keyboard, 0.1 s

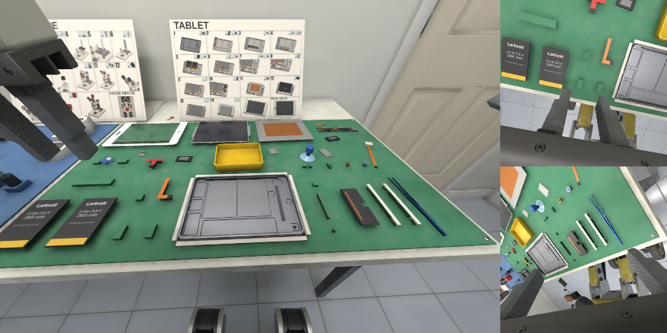R 335 99 169, -54 83 14, 76 55 -34, 110. L -207 106 152, -1 100 9, 100 0 5, 34. Base. Head 0 41. Camera 260, 0 66 75, 100 0 0

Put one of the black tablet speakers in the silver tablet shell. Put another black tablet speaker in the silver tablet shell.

R> a12 f2 w4 q2 j1
